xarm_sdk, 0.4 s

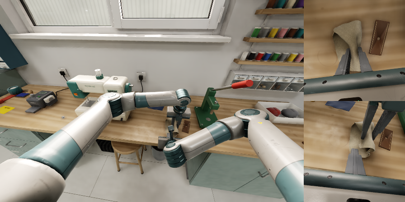R 545 -51 18, 77 1 -64, 1 -100 0, 0. L 616 -90 29, 14 0 -99, 1 -100 0, 22. Base. Camera 141 9 588, 79 9 -61, 11 -99 0
right.set_servo_cartesian([545.0, -50.7, 18.3, -179.6, -50.4, 0.0])
right.set_gripper_position(0)
left.set_servo_cartesian([615.5, -90.0, 29.4, 179.9, -8.0, 0.3])
left.set_gripper_position(149)
base.move(0.0, 0.0, 0.0)

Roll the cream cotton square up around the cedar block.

right.set_servo_cartesian([545.5, -50.9, 15.4, -179.7, -50.0, 0.1])
left.set_servo_cartesian([616.4, -100.0, 29.3, 179.9, -8.1, 0.3])
left.set_gripper_position(123)
